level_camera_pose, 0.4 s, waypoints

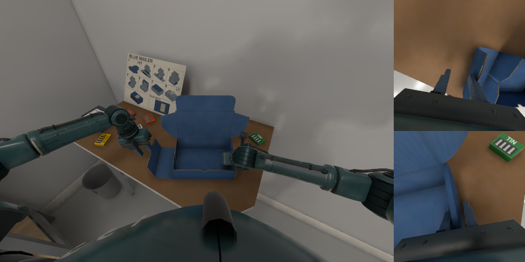R 154 550 367, 3 84 54, 100 -2 -2, 20. L -216 515 376, 22 97 0, 97 -22 -1, 41. Base. Camera 575, 0 71 70, 100 0 0
R538637342503584554600498498020 L446629344522597500597478499041 B500500500

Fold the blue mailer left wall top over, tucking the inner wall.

R539640343503583555600497498020 L458623345560580500580440499066
